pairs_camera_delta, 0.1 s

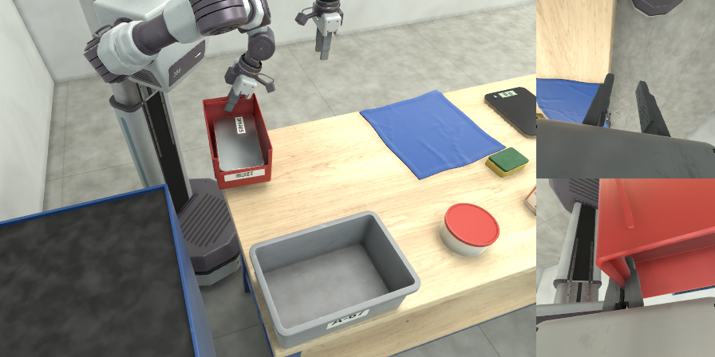R -122 -198 1100, -46 66 59, 21 73 -65, 2. L 159 -368 1125, 0 66 75, -22 -73 64, 36. Camera 804, 0 -66 -75

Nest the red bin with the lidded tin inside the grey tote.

R: position x=+0 y=-4 z=-4 rotation rx=-0.9 ry=+0.0 rz=-0.1 grip=-2 | L: position x=+0 y=+0 z=+0 rotation rx=+0.1 ry=+0.0 rz=+0.0
